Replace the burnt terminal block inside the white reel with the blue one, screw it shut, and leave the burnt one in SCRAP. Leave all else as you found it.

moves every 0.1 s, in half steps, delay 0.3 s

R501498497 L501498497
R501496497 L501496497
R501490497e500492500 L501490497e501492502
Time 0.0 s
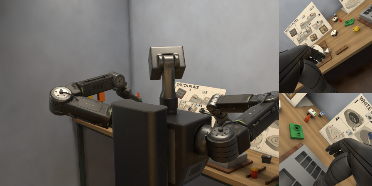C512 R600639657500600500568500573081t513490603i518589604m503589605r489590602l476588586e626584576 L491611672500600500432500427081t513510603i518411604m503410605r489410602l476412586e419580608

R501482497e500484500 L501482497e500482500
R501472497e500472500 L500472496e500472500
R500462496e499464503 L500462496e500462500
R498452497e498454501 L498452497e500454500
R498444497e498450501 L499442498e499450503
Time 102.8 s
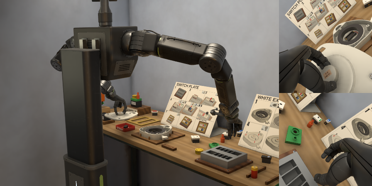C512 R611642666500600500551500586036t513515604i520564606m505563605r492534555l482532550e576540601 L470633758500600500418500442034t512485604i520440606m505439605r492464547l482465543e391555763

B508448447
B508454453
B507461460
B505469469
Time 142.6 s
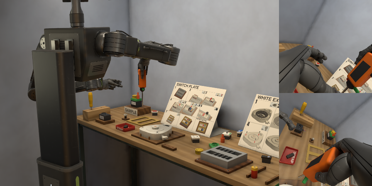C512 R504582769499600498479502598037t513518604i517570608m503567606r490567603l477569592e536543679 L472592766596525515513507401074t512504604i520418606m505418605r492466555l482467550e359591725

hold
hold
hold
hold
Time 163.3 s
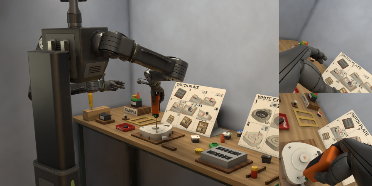C512 R521614736499600498530502595036t514518604i518567607m503566606r489566602l477566592e542557645 L475593758596525510508507401070t512502604i520419605m505419605r492466555l482467550e361590720

hold
hold
hold
hold
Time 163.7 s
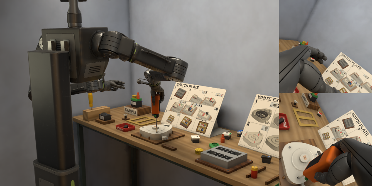C512 R521614736499600498530502595036t514518604i518567607m503566606r489566602l477566592e542557645 L475593758596525510508507401070t512502604i520419605m505419605r492466555l482467550e361590720

hold
hold
hold
hold
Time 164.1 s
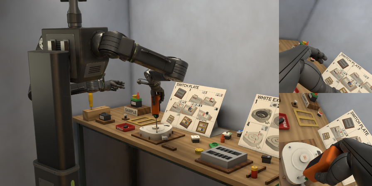C512 R521614736499600498530502595036t514518604i518567607m503566606r489566602l477566592e542557645 L475593758596525510508507401070t512502604i520419605m505419605r492466555l482467550e361590720

hold
hold
hold
Rt512531490i499498500m499477492r501494499
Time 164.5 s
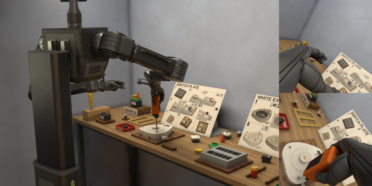C512 R521614736499600498530502596036t511518604i518567607m504567606r489567602l477566592e542557645 L475593758596525510508507401070t512502604i520419605m505419605r492466555l482467550e361590720

Rt518531490m497476492r501495499
Rt522531490m496477492
Rt524531490m496478494
Rt525532489i499498500m496478493
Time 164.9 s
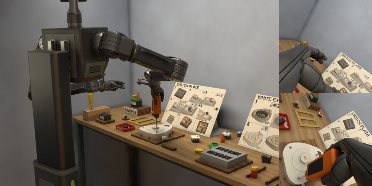C512 R520614736499600498528502596035t499519603i518565607m507569606r489567602l477566592e542557644 L475593758596525510508507401070t512502604i520419605m505419605r492466555l482467550e361590720

hold
R501502495497494499500m496476492r500496500
R501496495497482499500e507484500
R501496495498474501500
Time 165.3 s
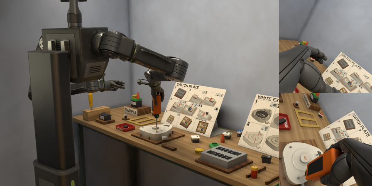C512 R521614736499600498527502596036t501519603i518566607m507569606r489567602l477566592e542557644 L475593758596525510508507401070t512502604i520419605m505419605r492466555l482467550e361590720

R500496496500470500500t522533487i498496499r500496499
R500496496500468500500t521533487m498474491
R498496497500468500500
R498496497500468500500
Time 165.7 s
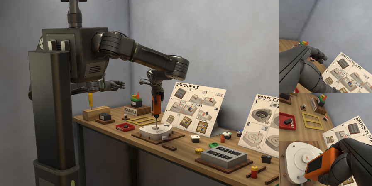C512 R521614735499600497515503599037t506518604i517567607m505569606r488565602l477566592e543554644 L475593758596525510508507401070t512502604i520419605m505419605r492466555l482467550e361590720

R496494498500470500500t515532488i500493500m499475492r501500500
R497494499502474499500
R497494499502480499500t510531488i500492500r501503501
R499494498500486500500
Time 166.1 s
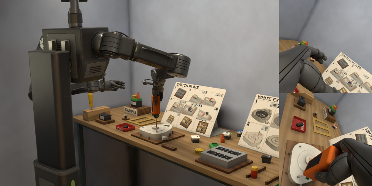C512 R521614735500600497493503600037t514519604i516568607m504568606r488562601l477566592e544552643 L475593758596525510508507401070t512502604i520419605m505419605r492466555l482467550e361590720

R499492498500486500500t505530488i500491499r501505501e502486508
R499492498500486500500
R499492498502486499500t502530488m500478492r501496499
R498492497500486500500i501493500
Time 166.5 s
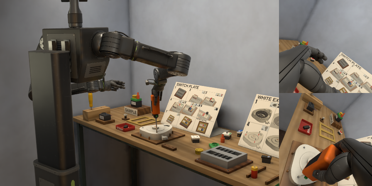C512 R521614735500600497479503598036t519519605i516569607m503567606r488564602l477566592e544550644 L475593758596525510508507401070t512502604i520419605m505419605r492466555l482467550e361590720

R498490497501484502500t500530489m501479493
R498490497501484502500
R499492498502484499500t497530489i502492500r501499500
R499494498502484499500
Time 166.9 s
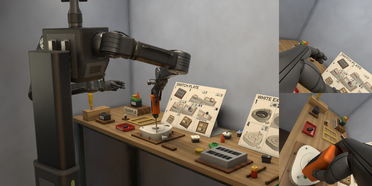C512 R521614735501600497471503596035t520519604i515568607m502566605r489564602l477566592e545548644 L475593758596525510508507401070t512502604i520419605m505419605r492466555l482467550e361590720

R499494498500484500500t494530489r501500500
R498494497
R498492497t493530488
R498492497500498500500
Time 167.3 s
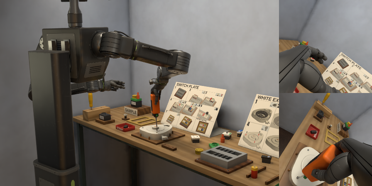C512 R521613735501600498460502592035t521519605i516568607m502565605r490563602l477566592e545548645 L475593758596525510508507401070t512502604i520419605m505419605r492466555l482467550e361590720

R499494498t494530488m502480492r501497500
hold
hold
Rt495531488i501494499m501479492
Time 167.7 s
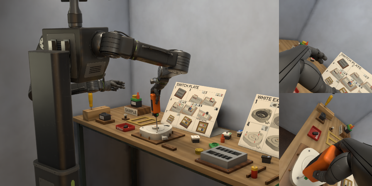C512 R521612735500600497457503590036t518518605i517568607m502565606r490564602l477566592e545548645 L475593758596525510508507401070t512502604i520419605m505419605r492466555l482467550e361590720

hold
R499488498
R500472500500502500500
R503464510500510500500
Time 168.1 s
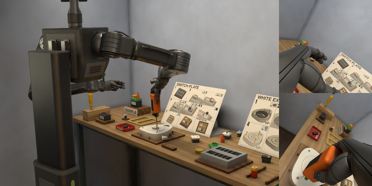C512 R521612735500600497457503590036t516518605i517567607m503566605r490565602l477566592e545548645 L475593758596525510508507401070t512502604i520419605m505419605r492466555l482467550e361590720

R508472525500522500500
R515486540500532500500
R519494551502540499500e489494539
R521496555502542499500
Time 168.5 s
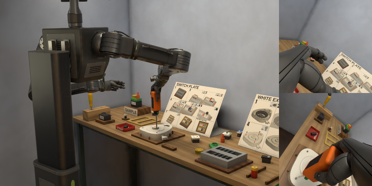C512 R522609735500600497458503591036t514518605i517567607m502566605r490565602l477566592e545547645 L475593758596525510508507401070t512502604i520419605m505419605r492466555l482467550e361590720

R522496557502544499500
R521498555502544499500t496531488i501495500
R521498555502546499500
R521498555502546499500
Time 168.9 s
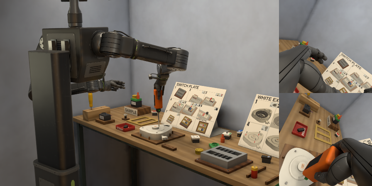C512 R525608745499600497481503598036t514518605i517567607m502566605r490565602l477566592e544546651 L475593758596525510508507401070t512502604i520419605m505419605r492466555l482467550e361590720

R521498555502546499500
R521498555502544499500
R520498553502542499500
R518500545502536499500
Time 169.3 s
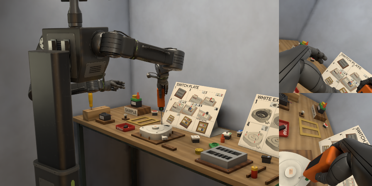C512 R529608753499600497505503600036t512518604i518567607m502566605r490566602l477566592e540547659 L475593758596525510508507401070t512502604i520419605m505419605r492466555l482467550e361590720

R512504532502528499500t500531489
R507504519502520499500
R502502508
hold
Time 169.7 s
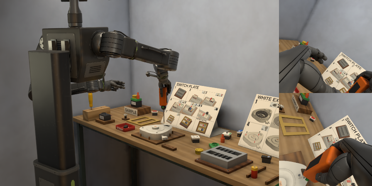C512 R533608764498600498531502595036t511518604i518567607m502566605r489566602l477566592e534548668 L475593758596525510508507401070t512502604i520419605m505419605r492466555l482467550e361590720

hold
hold
R497506499
R497514502
R497516502t501531489r500495499
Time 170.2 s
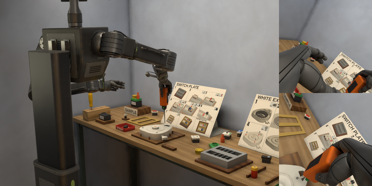C512 R534609766498600499538502593037t511518604i518567607m502566605r490566602l477566592e532549671 L475593758596525510508507401070t512502604i520419605m505419605r492466555l482467550e361590720

R498514501
R500508500e493500509
R499504498e495498508
R498502497e498498504
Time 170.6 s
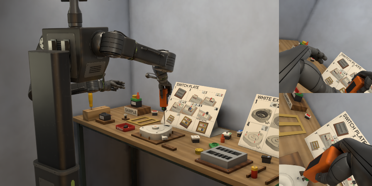C512 R533612767498600499537502593036t511518604i518567607m502566605r489566602l477566592e531550672 L475593758596525510508507401070t512502604i520419605m505419605r492466555l482467550e361590720

hold
R500504496
R500506496
R500508496
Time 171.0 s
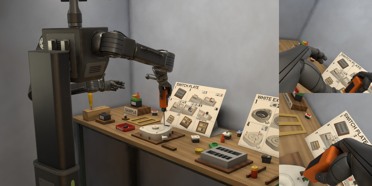C512 R533613767498600499538502593036t512518604i518567607m502566605r489566602l477566592e530550672 L475593758596525510508507401070t512502604i520419605m505419605r492466555l482467550e361590720

R500510496
R501514497t501531489i499495500
R501516497
R501516497500500500500
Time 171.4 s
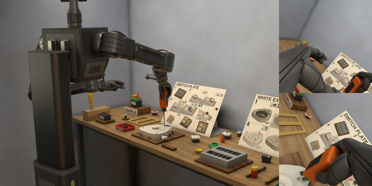C512 R533613767498600499538501593036t512518604i518567607m502566605r489565602l477566592e530550672 L475593758596525510508507401070t512502604i520419605m505419605r492466555l482467550e361590720

hold
hold
hold
hold
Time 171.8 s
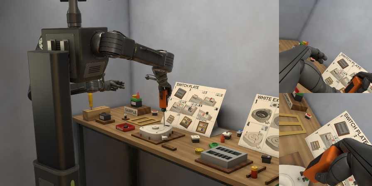C512 R533613767498600500537501593036t513518604i517567607m502566605r489565602l477566592e530550673 L475593757596525510508507401070t512502604i520419605m505419605r492466555l482467550e361590720

hold
hold
hold
hold
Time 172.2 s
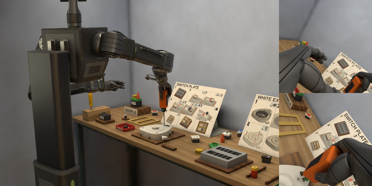C512 R533613767498600499537501593036t513518604i517567607m502566605r489565602l477566592e530550673 L475593758596525510508507401070t512502604i520419605m505419605r492466555l482467550e361590720

hold
hold
hold
hold
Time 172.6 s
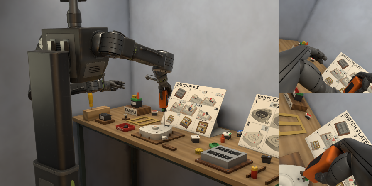C512 R533614767498600499537501593036t513518604i517567607m502566605r489565602l477566592e530550673 L475593758596525510508507401070t512502604i520419605m505419605r492466555l482467550e361590720

hold
hold
hold
hold
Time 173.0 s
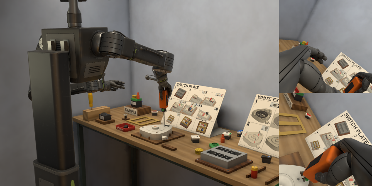C512 R533614767498600499537501593036t513518604i517567607m502566605r489565602l477566592e529550673 L475593758596525510508507401070t512502604i520419605m505419605r492466555l482467550e361590720

hold
hold
hold
hold
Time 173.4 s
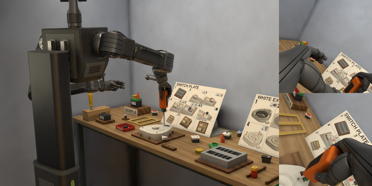C512 R533614767498600499537501593036t513518604i517567607m502566605r489565602l477566592e529550673 L475593758596525510508507401070t512502604i520419605m505419605r492466555l482467550e361590720

hold
hold
Rt499531489i500494500
hold
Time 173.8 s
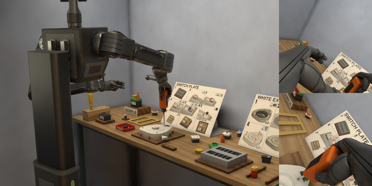C512 R533614767498600499537501593036t513518604i517567607m502566605r489565602l477566592e529550673 L475593758596525510508507401070t512502604i520419605m505419605r492466555l482467550e361590720

hold
hold
hold
hold
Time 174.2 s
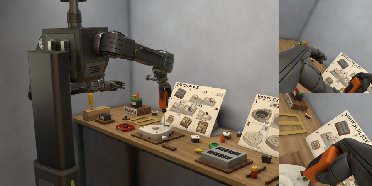C512 R533614767498600499537501593036t513518604i517567607m502566605r489565602l477566592e529550673 L475593758596525510508507401070t512502604i520419605m505419605r492466555l482467550e361590720

hold
hold
Rt505531489i499496499m502477492
hold
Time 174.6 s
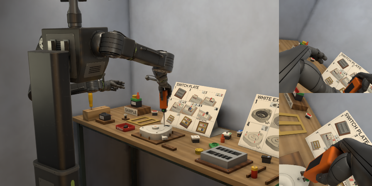C512 R533614767498600499537501593036t509517604i517566607m502566605r489566602l477566592e529551673 L475593758596525510508507401070t512502604i520419605m505419605r492466555l482467550e361590720

Rt512532489i499499499m500477492r500494499
Rt518532490i499500500r500495499
Rt521532489m496478493
Rt522532489i499499500m497478493
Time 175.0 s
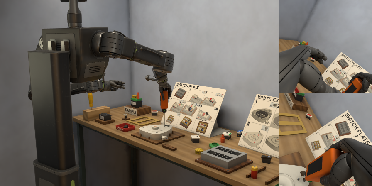C512 R533614767498600499536501593035t500518603i517564607m508567605r489565602l477566592e530551672 L475593758596525510508507401070t512502604i520419605m505419605r492466555l482467550e361590720

Rt524533489i499498500m496479494
hold
Rt525533488i499497500m496477493
hold
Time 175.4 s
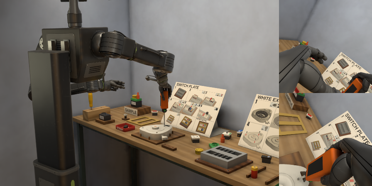C512 R533614767498600500536501593036t500518603i517565607m507568605r488564601l477566592e530551672 L475593758596525510508507401070t512502604i520419605m505419605r492466555l482467550e361590720

hold
hold
R498502497500494500500
R498498497500480500500
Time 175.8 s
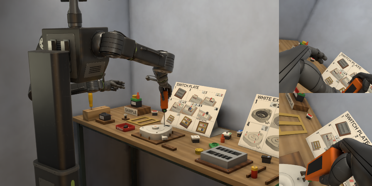C512 R534614767498600500535501594037t503518603i517566607m507569605r488564601l477566592e530551672 L475593758596525510508507401070t512502604i520419605m505419605r492466555l482467550e361590720

R498498497500472500500t522533487i499496500m497476492r500499500
R498496497500468500500m497474492
R498496497500468500500i499494500r500502500
R498496497500468500500i500493499m499475492r500504501
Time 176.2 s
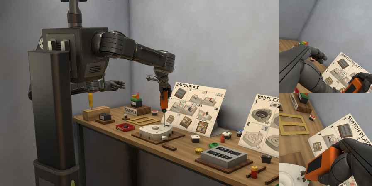C512 R533614767498600499530501595037t506518604i517566607m506569605r488563601l477566592e530550672 L475593758596525510508507401070t512502604i520419605m505419605r492466555l482467550e361590720

R498496497500474500500
R498496497502480499500t512532487r500501500
R498494497502484499500t510532488i500494500m499478493r502496499
R498494497500486500500
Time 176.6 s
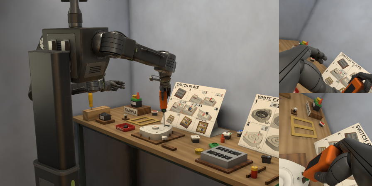C512 R533614766498600498509502600037t514518604i515567607m503567605r488563601l477566592e531551671 L475593758596525510508507401070t512502604i520419605m505419605r492466555l482467550e361590720

R498492497500486500500t506531488m500478492
R498492497501486502500t502530488i501492499r501500500
R498492497503486501500t498530489r500503501
R500492496502484499500
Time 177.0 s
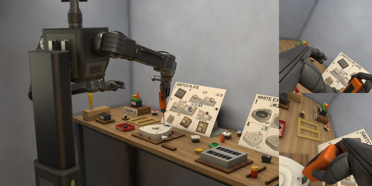C512 R533614766499600498495502600035t522519604i515568607m502565605r489562601l477566592e530551672 L475593758596525510508507401070t512502604i520419605m505419605r492466555l482467550e361590720

R498490497502484499500t495530489i502493500r500501500
R500492496500484500500t494530489m502481493r500498500
R498494497500484500500
R500496496500484500500t493530489i502493500
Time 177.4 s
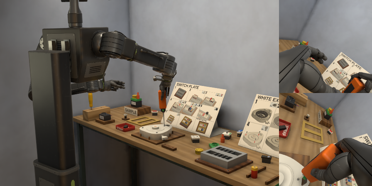C512 R533614766499600498485501599034t524519604i515568606m502564605r490564602l477566592e529552672 L475593758596525510508507401070t512502604i520419605m505419605r492466555l482467550e361590720

R500494496t492530488r500501500
R500492496500494500500
R498492497t492531488i502493500
Rt494531488r501496499
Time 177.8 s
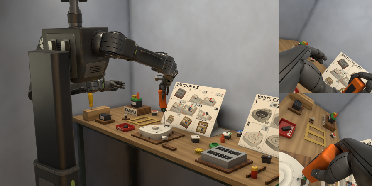C512 R533613766499600498476501597035t521519605i516568607m502564605r489563602l477566592e528552673 L475593758596525510508507401070t512502604i520419605m505419605r492466555l482467550e361590720

hold
hold
R495476496
R490454495500502500500e518474491
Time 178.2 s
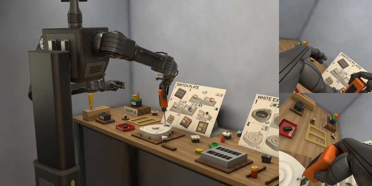C512 R533613766499600498474502597036t516518605i517568607m503566605r489565602l477566592e528552674 L475593758596525510508507401070t512502604i520419605m505419605r492466555l482467550e361590720

R469432491500508500500t496531489i501494500e533462480
R446422483501512502500e539456472 L501498497499500498500t500502500i500498500m500498500
R422416479501516502500 L512498500493500500500
R410412475500518504500 L525500503485500498500
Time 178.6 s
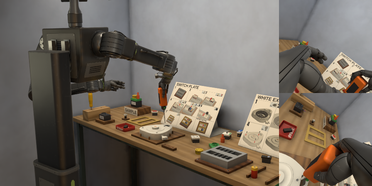C512 R532609766499600498475502597036t515518605i517567607m503566605r490565602l477566592e529551673 L475593758596525510508507401070t512502604i520419605m505419605r492466555l482467550e361590720

R408414476499520503500 L545502508474500499500
R412420478499520503500 L557502510468500498500
R426432481499516503500 L567504511468500498500
R442446486501512502500 L568506508474500499500e574508526
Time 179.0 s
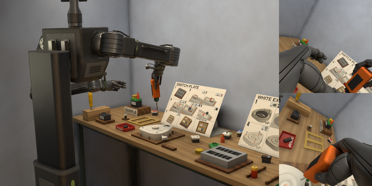C512 R520595763498600499484501599036t513517605i518567607m503566605r490565602l477566592e536543668 L478593758597525509508502400074t512504604i520417605m505417605r492466555l482467550e363591721

R463466489 L566508505483500499500e571508521
R481480492501504502500 L564510501491500501500
L563512500
L563514500
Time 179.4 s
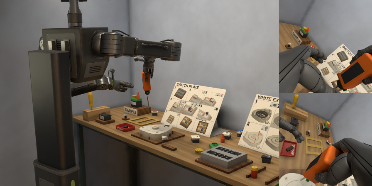C512 R508584760497600499493501600036t513517605i518566607m503566605r490565602l477566592e538537667 L489594760597525504508484402074t512504604i520417605m505417605r492466555l482467550e374593725

L558512500
L551512500
L532506499
L515504498
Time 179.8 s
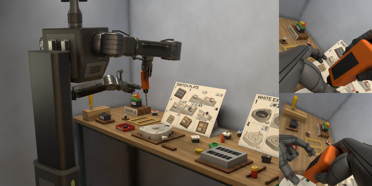C512 R506583760496600499494500600036t513517605i518566607m503566605r490565602l477566592e538536667 L501597761597525504508481402074t512504604i520417605m505417605r492466555l482467550e386595726

hold
Lt500496500i500503500m500502500
Lt500491500i500509500m500508500
Rt499532488i499496499 Lt500487500i500513500m500512500
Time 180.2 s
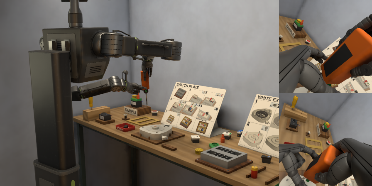C512 R507583760496600499494500600036t513517605i518566607m503566605r490565602l477566592e538536667 L506598761597525504508482402074t512504604i520417605m505417605r492466555l482467550e393595725

Lt500487500i500512500m500512500
Lt500487500i500512500m500512500
Lt500499500i501500500m500501499
Lt501495500i500499500m500502499r500500499l501500499
Lt501490499i499500500m500504499r500500497l501500498
